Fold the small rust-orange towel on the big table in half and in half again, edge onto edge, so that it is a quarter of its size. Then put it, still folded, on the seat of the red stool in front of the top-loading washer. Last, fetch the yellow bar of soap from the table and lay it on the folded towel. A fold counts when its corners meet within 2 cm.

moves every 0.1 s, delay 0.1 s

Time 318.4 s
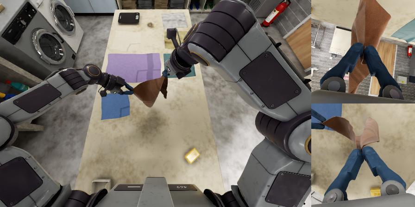C569 R512587311471593523579510560000e561545255 L471616309563577501499500600001e415551251 E500569

R521521470487511498500e525495491 L500485472499501520500
R519522470488511500500e529497491 L502486472499501518500
R517522470489511501500e530498490 L502488473499501518500
R517522470489511501500e529499489 L502488473500500518500
R516522470489511501500e528503492 L502488474500500517500
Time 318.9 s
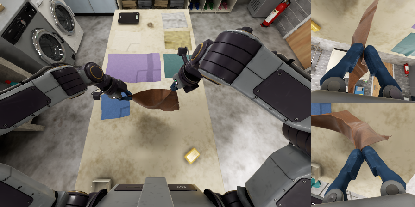C569 R520595299475596511588517545000e573544251 L471610298541591500500500600001e422538243 E500569

R516521471489511501500 L502488474500500517500
R514519473490510501500 L502489477499500515500
R513517477491509501500 L502491479499500514500
R510514481493507501500 L502492483499500511500
R507510487495505501500 L501494488500500508500
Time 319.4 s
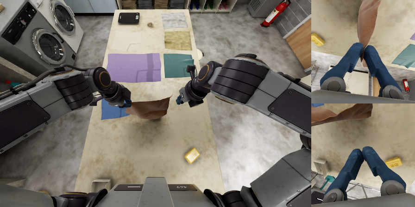C569 R526603289474597502593524530000e583547249 L472606288522598500499500600001e430531235 E500569

hold
R502502497 L500499497
hold
hold
hold
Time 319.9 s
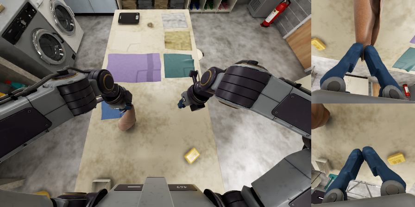C569 R527604287474597501593525527000e585548249 L472605286518598500499500600001e432530233 E500569

hold
hold
hold
hold
hold
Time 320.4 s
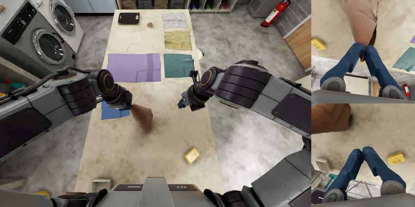C569 R527604287474597501593525527000e584548249 L472605286518598500499500600001e432530233 E500569

hold
hold
hold
hold
hold
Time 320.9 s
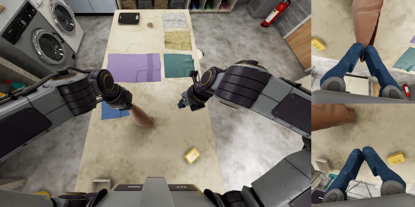C569 R527604287474597501593525527000e584548249 L472605286518598500499500600001e432530233 E500569

hold
hold
hold
hold
hold
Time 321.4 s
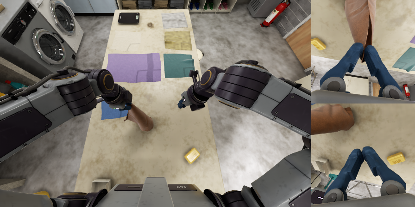C569 R527604287474597501593525527000e584548249 L472605286518598500499500600001e432530233 E500569

hold
hold
hold
hold
hold
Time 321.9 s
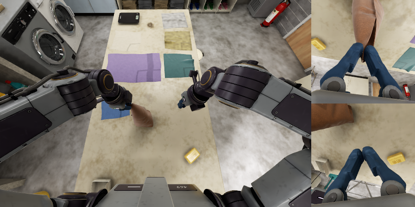C569 R527604287474597501593525527000e584548249 L472605286518598500499500600002e432530233 E500569

hold
hold
hold
hold
hold
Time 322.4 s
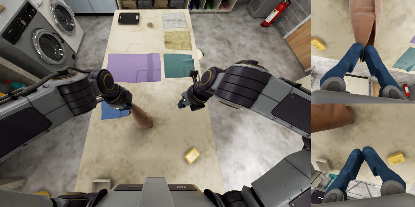C569 R527604287474597501593525527000e584548249 L472605286518598500499500600002e432530233 E500569

hold
hold
hold
hold
hold
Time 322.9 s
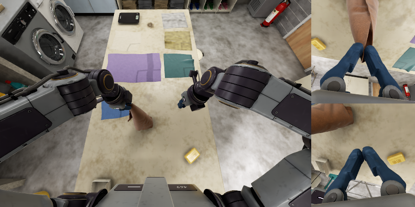C569 R527604287474597501593525527000e584548249 L472605286518598500499500600001e432530233 E500569

hold
hold
hold
hold
hold
